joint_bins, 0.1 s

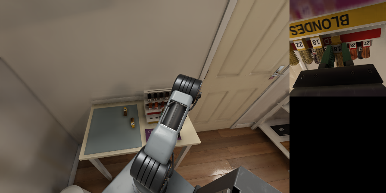R joints 79 51 134 143 75 -4, 245 -380 82, 71 -61 -34, 65 76 0, 23. Torso joints 592. Base. Head -48 44. Camera -5 106 784, 48 -53 -70, -74 -67 0

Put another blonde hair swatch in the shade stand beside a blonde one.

128 129 127 128 129 128 38 128 128 128 128 128 128
